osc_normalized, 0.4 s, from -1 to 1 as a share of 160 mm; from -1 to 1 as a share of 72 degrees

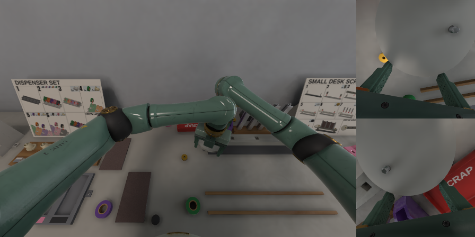R 521 -175 114, 2 -1 -100, 43 90 0, 82. L 402 -118 114, -3 0 -100, -43 -90 1, 82. Base. Head 0 47. Camera 164 0 549, 68 0 -73, 0 -100 0

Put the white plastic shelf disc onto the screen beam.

[0.031, -0.013, 0.001, -0.001, -0.005, -0.007, -0.59, -0.047, 0.019, 0.002, 0.000, 0.000, 0.000, -0.58, 0.000, 0.000, 0.000, 0.000, 0.000]
